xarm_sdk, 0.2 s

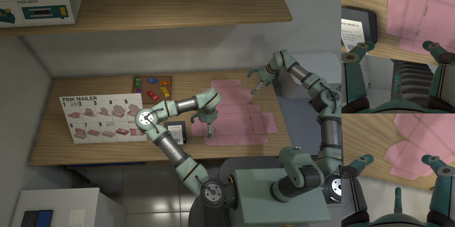R 674 -135 140, 12 19 -97, -3 98 19, 114, tips 0 -66 147, 56 32 147, -56 32 147. L 410 189 167, 0 0 -100, 66 -75 0, 114, tips 0 67 147, 56 -32 147, -56 -32 147. Base. Camera -113 335 1192, 50 2 -86, -2 -100 -4
right.set_servo_cartesian([674.3, -134.6, 139.9, 168.9, 7.4, -179.6])
right.set_gripper_position(682)
right.move_thumb(0.0, -66.4, 146.6)
right.move_index(55.7, 32.1, 146.6)
right.move_middle(-55.7, 32.4, 146.7)
left.set_servo_cartesian([410.2, 188.7, 167.4, -179.8, 0.1, 41.0])
left.set_gripper_position(683)
left.move_thumb(0.0, 66.5, 147.0)
left.move_index(55.7, -32.3, 147.0)
left.move_middle(-55.7, -32.2, 147.0)
base.move(0.0, 0.0, 0.0)

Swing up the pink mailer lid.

right.set_servo_cartesian([687.0, -130.7, 137.4, 168.9, 8.0, -179.7])
right.set_gripper_position(581)
right.move_thumb(0.0, -60.4, 146.6)
right.move_index(45.7, 26.1, 146.6)
right.move_middle(-45.7, 26.4, 146.7)
left.set_servo_cartesian([418.0, 168.1, 166.9, -180.1, -0.1, 60.0])
left.set_gripper_position(586)
left.move_thumb(0.0, 60.5, 147.0)
left.move_index(46.7, -26.3, 147.0)
left.move_middle(-46.7, -27.2, 147.0)
base.move(0.0, -0.2, 0.0)
